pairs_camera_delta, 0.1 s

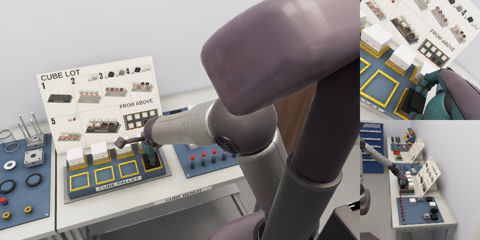R -99 119 962, 2 76 65, -29 -62 73, 39, tips 15 20 124, 24 73 125, 6 74 125, -10 41 65, -21 40 58. Base. Camera 1602, -2 -76 -65

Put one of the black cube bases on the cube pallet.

position x=+0 y=-9 z=-7 rotation rx=-0.1 ry=+0.0 rz=+0.0 grip=+1 thumb thumb_x=+0 thumb_y=-1 thumb_z=+0 index index_x=+0 index_y=+0 index_z=+0 middle middle_x=+0 middle_y=+1 middle_z=+0 ring ring_x=+0 ring_y=-1 ring_z=+0 little little_x=+0 little_y=+0 little_z=+0 | base forward=+0 left=+0 turn_left=+0.0
